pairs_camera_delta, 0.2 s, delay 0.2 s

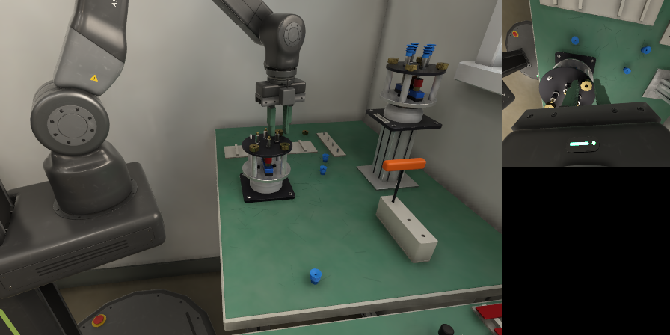R 70 -96 737, 1 86 51, 93 -19 30, 28. Base. Camera 1259, -1 -86 -51

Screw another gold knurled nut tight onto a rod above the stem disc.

position x=+0 y=+0 z=+0 rotation rx=-0.4 ry=-47.0 rz=-27.5
